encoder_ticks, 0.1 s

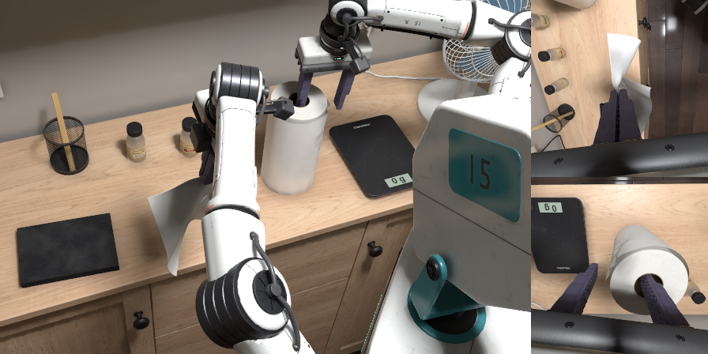R joints -3 121 13 103 -64 90 -108, 385 -451 1057, 7 -9 -99, 81 59 0, 68. L joints 126 -12 -99 55 -59 84 -66, 481 -147 1106, 21 -15 -97, -71 66 -26, 2. Torso joints 306. Camera 176 516 1962, 19 -62 -76, -92 -39 9
2019,3426,2201,3220,1324,3070,814,68,3484,1910,920,2671,1372,3009,1293,2,306

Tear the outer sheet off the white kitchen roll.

2021,3450,2222,3190,1351,3098,800,68,3484,1910,920,2671,1372,3009,1292,0,306
